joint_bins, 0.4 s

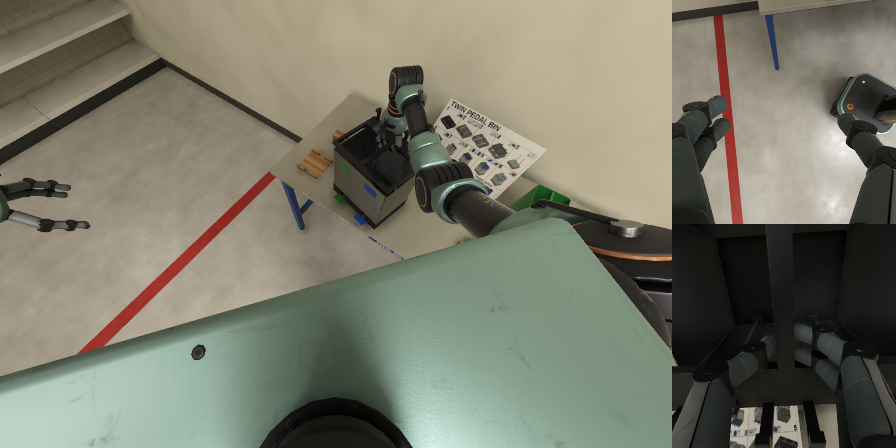R joints 43 12 56 10 -99 -31, 622 -348 309, 1 1 -100, 91 41 1, 10, tips 0 -13 145, 12 14 146, -12 14 146. L joints 23 61 76 87 -93 19, 522 507 465, 28 -45 -85, -88 -46 -4, 102, tips 0 60 146, 12 -59 147, -12 -59 147. Torso joints 942. Base. Camera 113 -15 920, 40 -12 -91, -27 -96 0

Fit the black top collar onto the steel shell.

128 127 124 125 135 128 0 128 128 128 128 128 128 128 128 128 128 128 128 128 128 128 206 128 128 128 128 128 128 128 128 128 128 128 128 128
